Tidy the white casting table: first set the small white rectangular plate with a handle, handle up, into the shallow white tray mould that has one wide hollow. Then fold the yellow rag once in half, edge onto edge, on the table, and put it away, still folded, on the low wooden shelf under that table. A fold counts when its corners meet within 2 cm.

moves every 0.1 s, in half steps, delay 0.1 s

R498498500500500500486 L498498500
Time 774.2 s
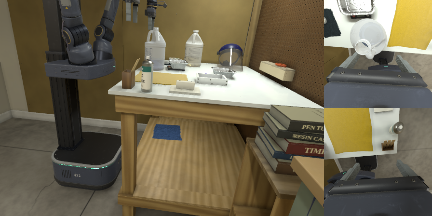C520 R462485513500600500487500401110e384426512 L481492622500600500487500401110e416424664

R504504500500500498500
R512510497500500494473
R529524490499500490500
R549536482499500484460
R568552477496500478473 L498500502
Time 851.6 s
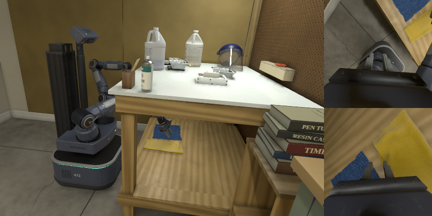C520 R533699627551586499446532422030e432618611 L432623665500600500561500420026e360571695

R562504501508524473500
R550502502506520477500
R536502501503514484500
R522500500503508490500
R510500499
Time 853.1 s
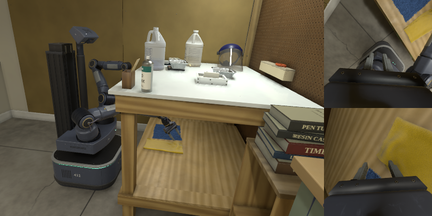C520 R543700621555582487424544452069e438630607 L432623665500600500561500420026e360571695

R469496468514528523508
R469498466514528523500
R467502468514528523508e511484487
R467506468514528523500e513492487
R469508468514528521505
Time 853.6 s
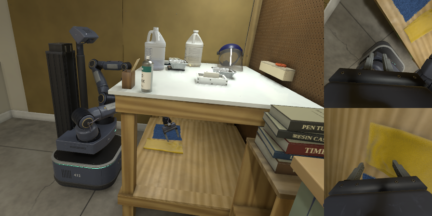C520 R535700613534593487408531478085e441625604 L432623665500600500561500420026e360571695

R469508468514528523500
R468508470514528523500
R468512470514528523500
R468516470514528523500
R470522472512526521500
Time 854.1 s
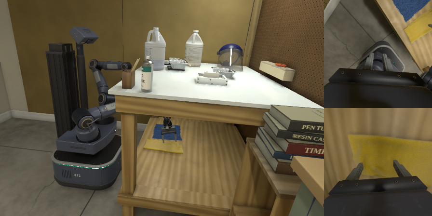C520 R527704606513599493401513505090e446622599 L432623665500600500561500420026e360571695

R474524474512524519500
R481528481509518515500
R487530485507512512500
R492528495
R496526496502502502500
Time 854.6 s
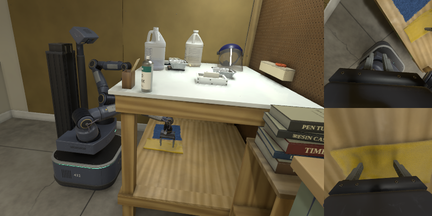C520 R522711602500600499402500519090e449624594 L432623665500600500561500420026e360571695

R498520500
R500512498
R500504500
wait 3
R498502494498500500500
R497502490
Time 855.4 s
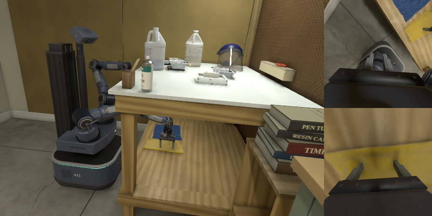C520 R522714602500600500402500520090e450626594 L432623665500600500561500420026e360571695

R494502480494500500500
R492502473492500501500
R489502463488500503500
R489502459488500503500
R489502457488500503500
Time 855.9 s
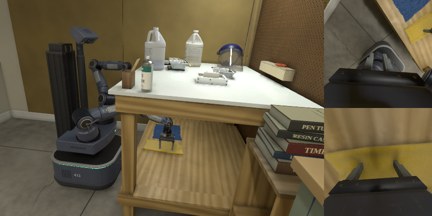C520 R521714596499600494402500520090e449625595 L432623665500600500561500420026e360571695

R489500457486500501500
R489502459486500503500e493508509
R487502457486500503500
R486502455486500503500
R487502457486500503500
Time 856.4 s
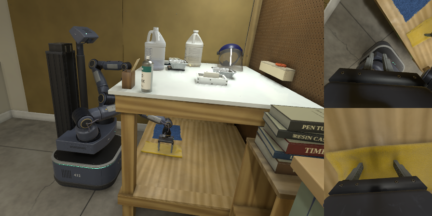C520 R518713586497599483402500520090e448625597 L432623665500600500561500420026e360570695

R489500457486500503500
R489500457486500501500
R489502461488500501500
R490500469490500503500
R492502475492500503500
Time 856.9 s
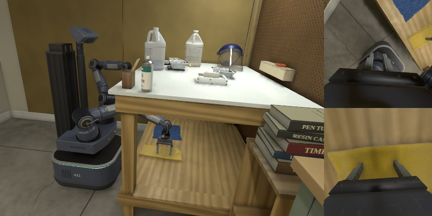C520 R516713576495596473402500520090e447625598 L432623665500600500561500420026e360570695

R495502482494500500500
R497502490496500500500
R498502496
hold
hold
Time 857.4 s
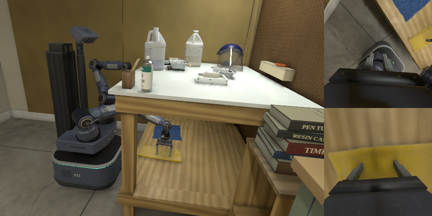C520 R515713574494595470402500520090e447626598 L432623665500600500561500420026e360570695

R494502496
R490502495498500500500
R484502495
R475502494496500500500
R469500492496500500500
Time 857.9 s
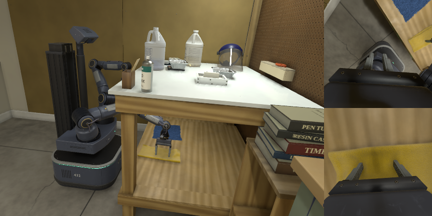C520 R512713573494595469402501520090e445625600 L432623665500600500561500420026e360570695

R465500491494498502500e474498526
R467502491
R469502492496500502500
R478500496496500500500
R486502497
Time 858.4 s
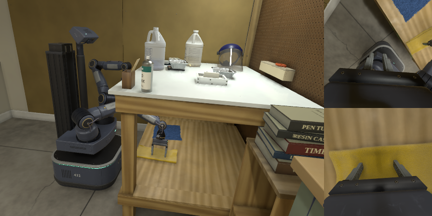C520 R505713571493593465402500520090e440623605 L432623665500600500561500420026e360571695

R492502499
hold
hold
hold
R498494500500500500497
R500486500500500500490
